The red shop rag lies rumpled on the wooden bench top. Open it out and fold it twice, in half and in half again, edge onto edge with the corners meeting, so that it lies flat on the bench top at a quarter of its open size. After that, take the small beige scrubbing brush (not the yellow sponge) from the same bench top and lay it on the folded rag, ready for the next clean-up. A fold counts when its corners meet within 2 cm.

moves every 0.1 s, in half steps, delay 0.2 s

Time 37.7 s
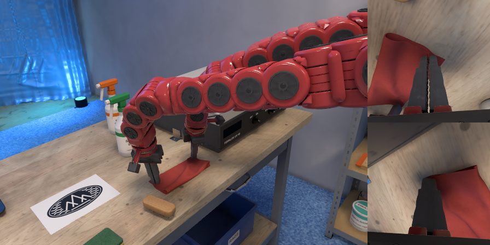C526 R503638459494593536522537410000e545546420 L473639427508596525402503519002e508554388

R504502500 L494490508507500508500
L489494510507500508500
R503502499 L484498510506500507500
L487504509505500504500
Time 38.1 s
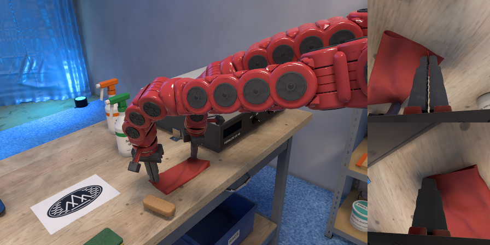C526 R503639459494593536522537410000e545546420 L471638428504596529402498519002e510555387

L493506506
L498506504
hold
hold
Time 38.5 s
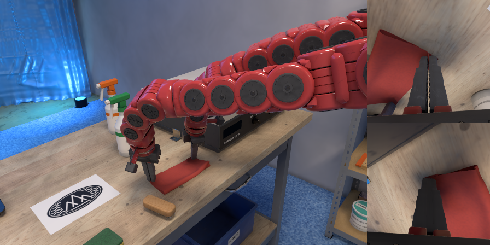C526 R503639459494593536522537410000e545546420 L469638430502595531402496519002e509555387

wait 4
L503502497
hold
hold
hold
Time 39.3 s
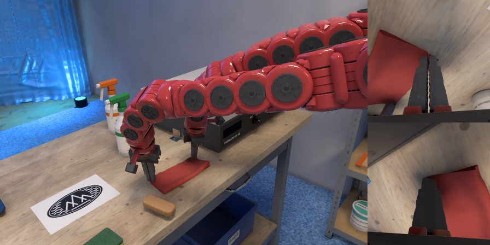C526 R503639459494593536522537410000e545546420 L469639430502595531402496519002e509556386

L503500503503500503500
L501498507504500506512
L497498507506500507500
L490498508505500504517
L481500507505500504500
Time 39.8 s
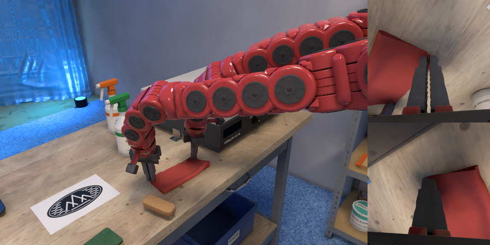C526 R503639459494593537522537410000e545546420 L469639431500595532402493519014e511557386

L478498510505500504500
L474498513506500507500
R503498499 L474494514507500508500
R505476494 L483474512507500508500
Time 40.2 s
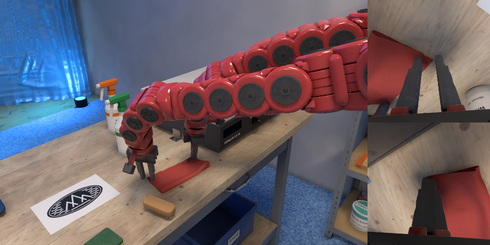C526 R503639459494593537522537410000e545546420 L465638432497594535402490519020e508556386

R510452487 L498454510
R512438483 L508444506e515478507
R509442484 L508448506
R506464492 L510470502
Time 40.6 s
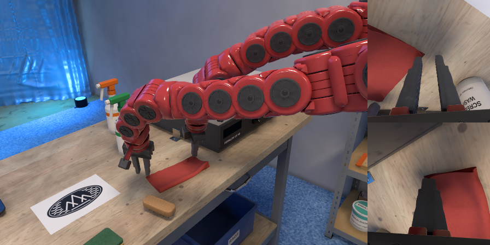C526 R504632458493593537522537410000e543535419 L462632435494592538403486519020e509555385

hold
hold
R502500501 L503500499
hold
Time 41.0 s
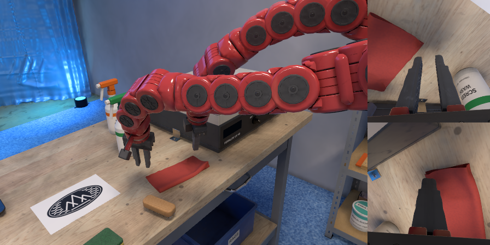C526 R504628456494593536522537410000e543530419 L463628435494592538403486519020e510553385

hold
hold
hold
L501500498
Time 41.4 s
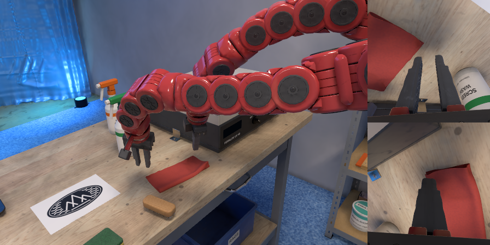C526 R504628456494593536522537410000e543530419 L463628435494592538403486519020e510554385

L500500500
hold
L503500499
hold
hold
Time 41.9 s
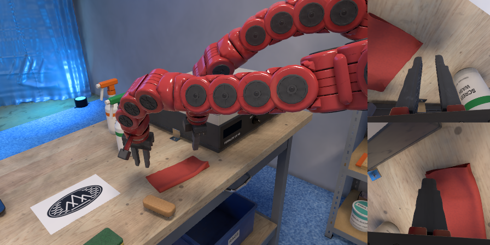C526 R504628456494593536522537410000e543530419 L462628435494592538403486519020e510553385

hold
R521490497495502502500 L519498506498490499500
R539480491491502505500 L532494512496482500500
R536480492491502505500 L533494511496482500500
hold
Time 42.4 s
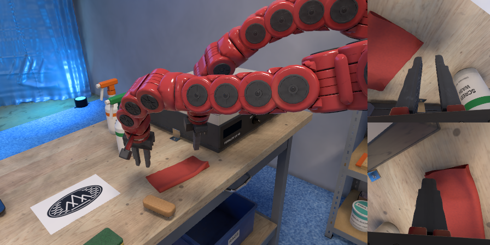C526 R506626456493594535521535409000e544525420 L464627436493593537402487514020e513553387

R510500498
Re507506508 L499502497
Le494496504
Re513510510
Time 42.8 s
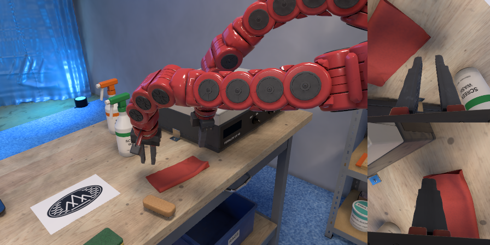C526 R509625455492594533520534408000e544522421 L467627437491593535401487510020e516553388

R505500498 L504498500
Re517514512
Re520516514 L505502498
Re526518516
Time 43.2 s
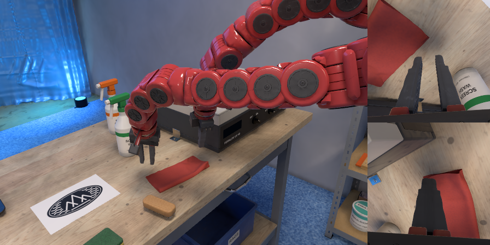C526 R509625455492594533520533408000e546523422 L466627437491593535401487510020e515552388

Re527518519 L503500499
Re526526521
Re529528522
Re531534523
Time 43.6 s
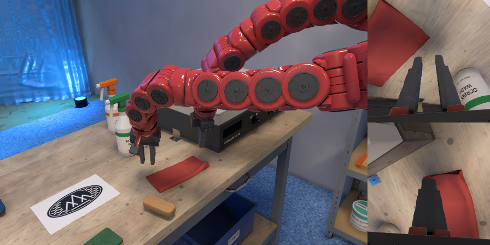C526 R509625456492594533521534408000e551527424 L466627437491593535401487510020e515553388

Re531536523
R503502499e528542520 L503500499e497494503
R501502498e526544514 Le496492505
Re523550508
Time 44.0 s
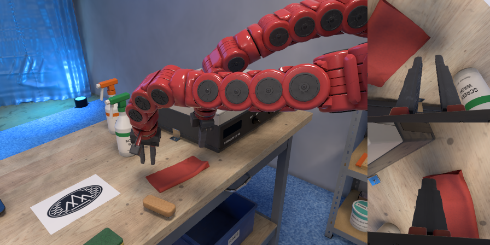C526 R509625455493594532521533408000e556533427 L467627437491593535401487510020e516553388

Re522550506
Re518548499
Re515544491
R503502499e509544484
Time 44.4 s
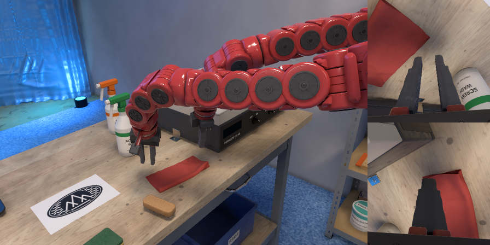C526 R509625455492594532520533408000e561542428 L466627436491593535401487510020e516553388

Re505544480
Re500544476
Re497542472
Re495540467
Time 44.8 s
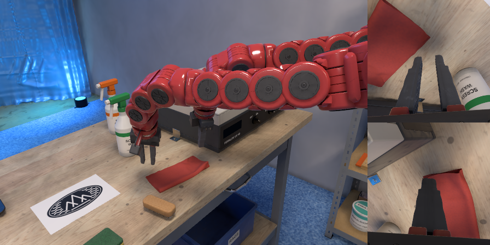C526 R509625455492594532520533408000e563550425 L466627437491593535401487510020e515553388

Re493536468
R503502499e492532470
Re490528473
R518492495497500501500 L514498502498492499505
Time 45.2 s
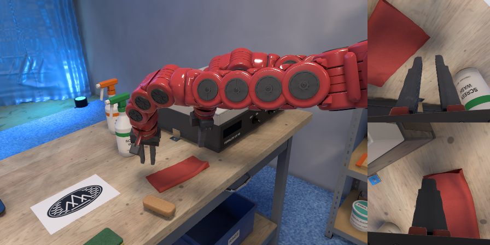C526 R509625455492595532520533408000e562557419 L466627437491593535401487510020e515553388

R548474487489502504500 L538492513494476499500
R581458482481504507500 L565488525492462498508
R605452487476508509500 L583488531489454499500
R614458497477508507500 L589490532490452498500
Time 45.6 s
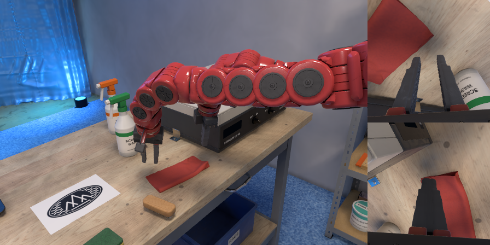C526 R516621454490596526519528406000e566560411 L471626439488594532401488498028e522550393

R612468514483508503500 L589496532491454496500
R606476529490506498500 L582500528496456494504e573468547
R592482533495506498500e512502517 L571504522498462495500e559460544
R584482534495504496500e513502526 L566506519498466495500e540446542
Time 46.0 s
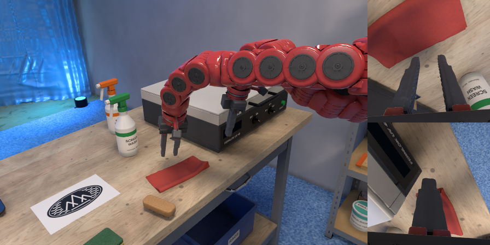C526 R536614456486598515513517402000e573559406 L486625444482596523405490470032e538545402

R586482537497504497500e513492530 L568506520498468495500e535448540
R595482543495504498500e515474535 L575504523498466495503e541460536
R593484542495506498500e518468537 L574506521498466495500e547480528
R581484535e516470536 L562504518500470496500e541490521
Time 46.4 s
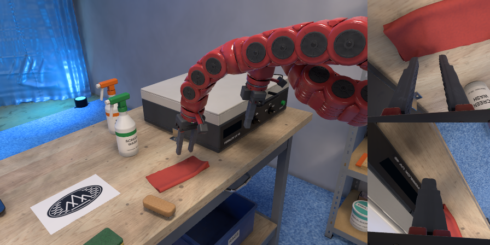C526 R552611463488598513511514402000e576558409 L499626449481596519414493450035e546536409

R554490522e508478526 L542506508500480496500e522494514
R526494510499500497500
hold
hold
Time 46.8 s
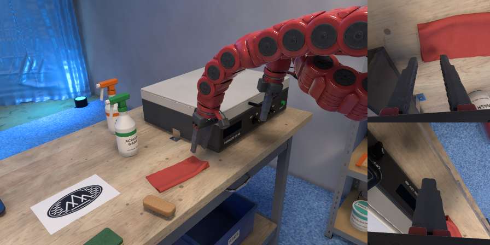C526 R564609468488599511509512401000e578554413 L507627452481597516421495438035e552534412

L501500498500500500500
hold
hold
L501500498
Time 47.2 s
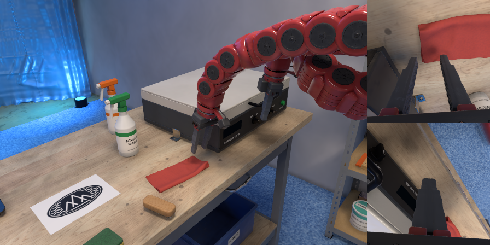C526 R564609468489599511509512401000e578554414 L507627452481597516422495438035e552534412

hold
R499502497 L499500497
L499500497
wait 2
L501504498
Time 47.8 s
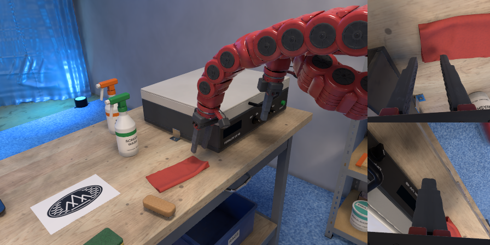C526 R563609468489599511509512401000e578554414 L507626452481597516422495438035e552534412

L500518500498500499500e487502509
L499536502497500497500e473508516
R499500497 L496550505497500497500e467520520
L493554506497500497500
L495548502
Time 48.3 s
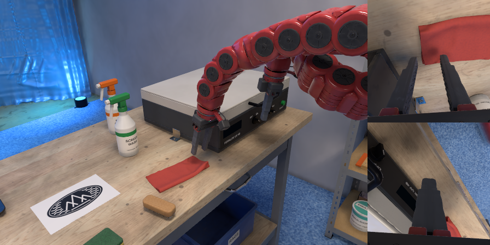C526 R564609468489599511509512401000e578554414 L507630452482597514421494438035e548536414

L497534501
L499518502
R503500497
hold
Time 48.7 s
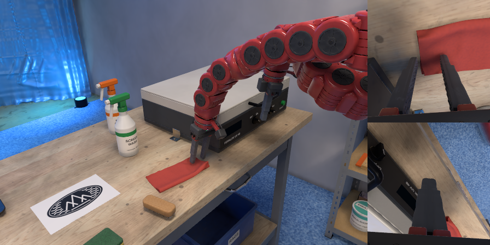C526 R563609468489599511509512401000e578554414 L506638453483598513421494438035e546542416

hold
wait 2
L501504498
hold
L501506498
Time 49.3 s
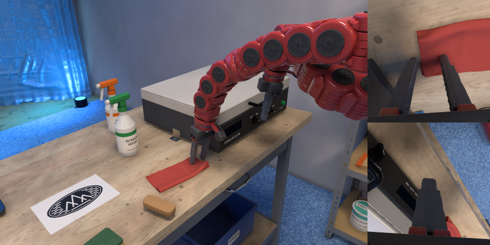C526 R563609468489599511509512401000e578554414 L505639453483598513421495438035e545542416

L501506498
L499508497
L499508497500500500489
L497506497
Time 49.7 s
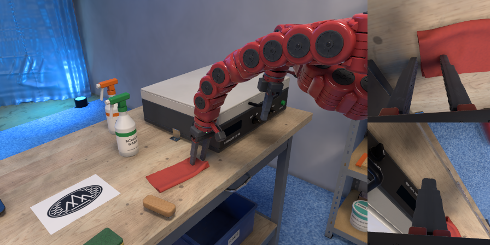C526 R564609468489599511509512401000e578554414 L506639453483598513421495438035e545543416

R498502499 L497506497500500500480
L495506496
L498506495500500500490
L500506496500500500492
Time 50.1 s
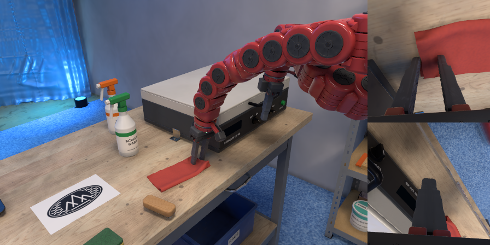C526 R564609468489599511509512401000e578554414 L505640453483598513422495438016e545543416

L500506496500500500495
L500508496
hold
L498510495
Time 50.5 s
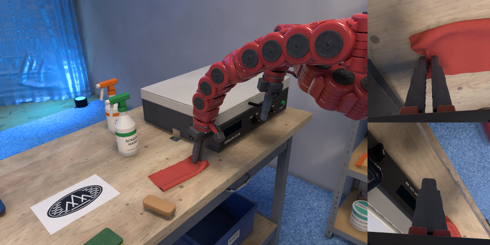C526 R563609468489599511509512401000e578554414 L505639453483598514422495438006e545542416

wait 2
L490484489502500495500
L477466478507502490500
L458444463513502482500
L443434452515504476500
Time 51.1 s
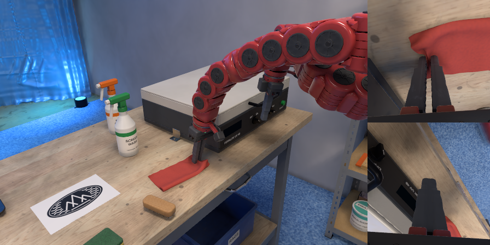C526 R564609468489599511509512401000e578554414 L504637452485598515421497438004e541539414

L424442439520502472500
L415466430520502470500
L414496432520500472500
L422520440517500477500
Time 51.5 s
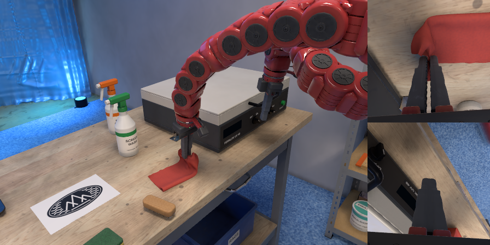C526 R563609468489599511509512401000e578554414 L493628443499597525421514440004e522529401

L440542453512500483500
L453550463509500489500
L469550471508500493500
L480540477
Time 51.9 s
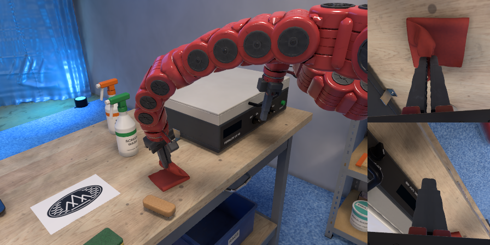C526 R563609468489599511509512401000e578554414 L480632433512594533424530442004e508541391

L488524488
L495510496503500499500
hold
hold
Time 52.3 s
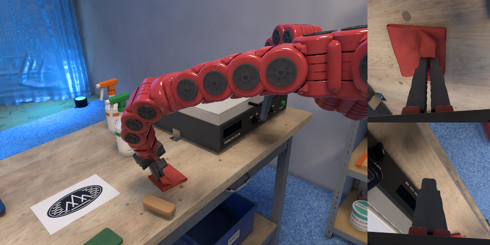C526 R563609468489599511509512401000e578554414 L476638430514592536425534443004e505550386

hold
L499504497493498510506
L496504494486498522522
L494502493475500535500
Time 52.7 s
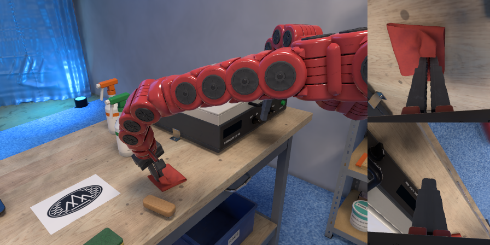C526 R563609468489599511509512401000e578554414 L475638430515592537425534443004e505550386

L491500491469500543500e581472563
L486500487466500546500e589492560
L480498482468500545500e583510549
L471498478479500532500e548520524
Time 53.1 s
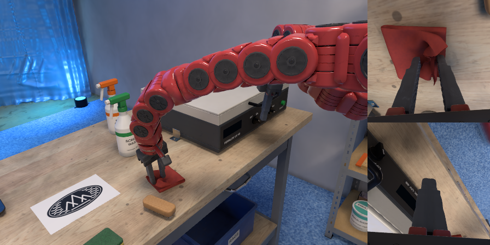C526 R563609468489599511509512401000e578554414 L474638428496597523421511440026e517545396

L465494475
L464482473495498506500
L471466478
L482452485
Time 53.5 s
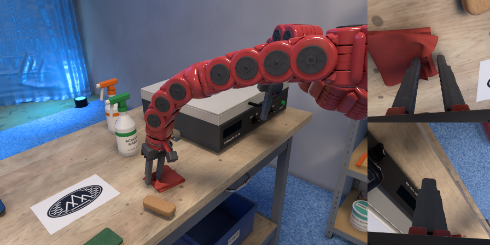C526 R563609468489599511509512401000e578554414 L468637424479597511421490440026e522547397

L493450492
L499466497
hold
hold
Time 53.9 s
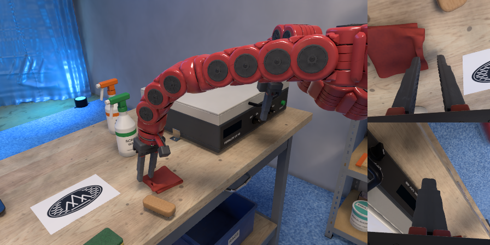C526 R563609468489599511509512401000e578554414 L465629422479597510421489439026e522542397

hold
hold
hold
hold
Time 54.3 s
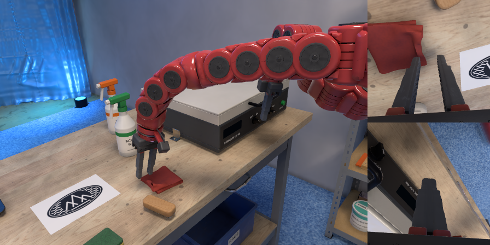C526 R563609468489599511509512401000e578554414 L465628422479597510421489439026e522542397

L503500497
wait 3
L511502494497500492489
L520506489495500482474
L530514483490500473500
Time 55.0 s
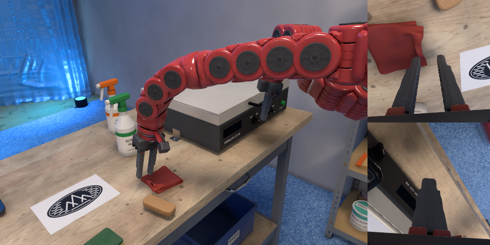C526 R563609468489599511509512401000e578554414 L466628422480597509421489439026e522542397

L534520478488498468500
L531528479491500476500
L524534482
L518538484
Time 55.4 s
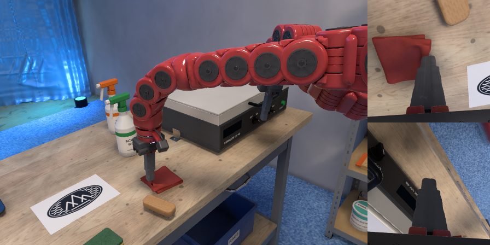C526 R563609468489599511509512401000e578554414 L471632419496600503421499439000e515544396

L517534486
L511524490
L507516494
hold
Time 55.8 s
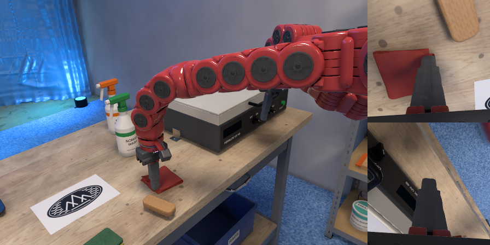C526 R563609468489599511509512401000e578554414 L474638416497600503420500440000e516547395

hold
L503502497
hold
hold
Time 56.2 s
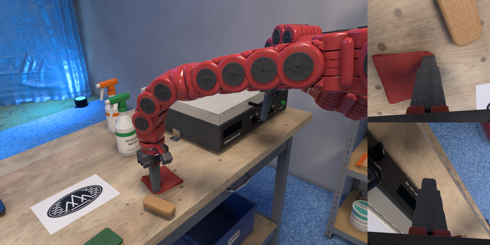C526 R563609468489599511509512401000e578554414 L474639416498600503420500440000e516547395

hold
L502482496498492499510
L500462491499482497528
L502446477497472497500
L506444459497468497540
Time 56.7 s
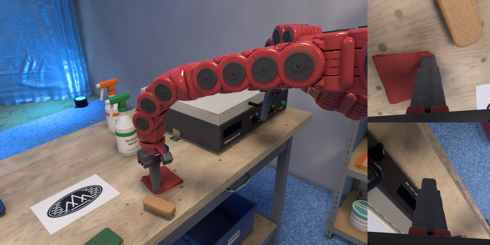C526 R563609468489599511509512401000e578554414 L474637416498600503422500438000e516545395

L509458427496464498531
L509474407498466499527
L511490413498472499500e471424452
L512498431496480498500e445412451
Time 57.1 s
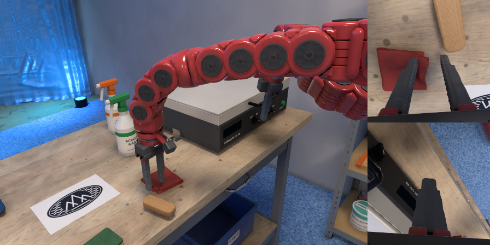C526 R563609468489599511509512401000e578554414 L475628407498600502436500423051e519537391

L509494462500488500500e437412451
Le459444464
R503500499 L502492495
hold
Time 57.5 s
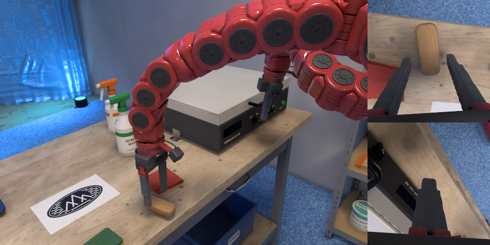C526 R563609468489599511509512401000e578554414 L476628396498600500446500416056e512524382

L503498497
R501502498
L503510497
L509530495502502501500
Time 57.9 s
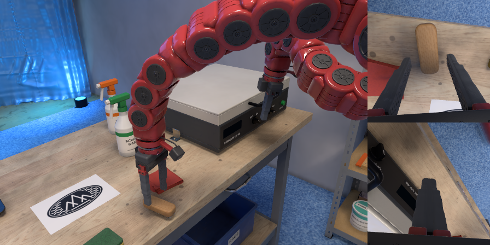C526 R563609468489599511509512401000e578554414 L476627396498600501447500415056e511524382

L511546494503502503500
L511548494506502507500
L506540496506500507460
L506526496505500504460
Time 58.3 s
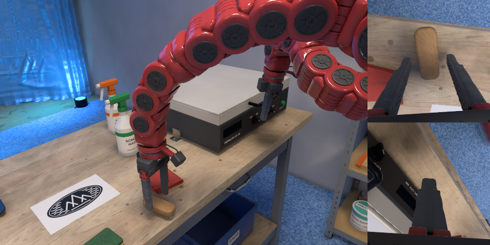C526 R563609468489599511509512401000e578554414 L477632395497600502446500416056e510528381

L503512497501500503460
L503504499500500500460
L503502499500500500460
hold
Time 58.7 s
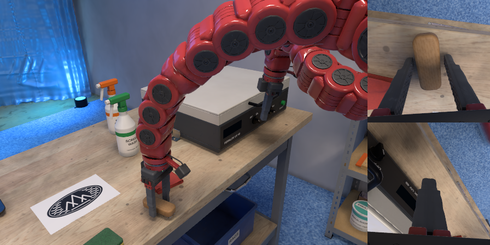C526 R563609468489599511509512401000e578554414 L478637395495600504446500416036e511530380

hold
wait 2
L499482506500504500500
L498460519500508500500
L497446549500518500500
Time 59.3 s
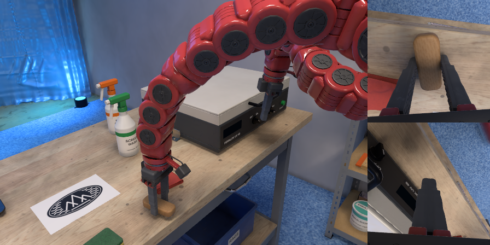C526 R563609468489599511509512401000e578555414 L478637395495600504446500416035e511529380

L495450579500528500500e497468556
L489468605500538500500e504496583
L489490616500542500500e511526591
L489516611501536503500e514554581
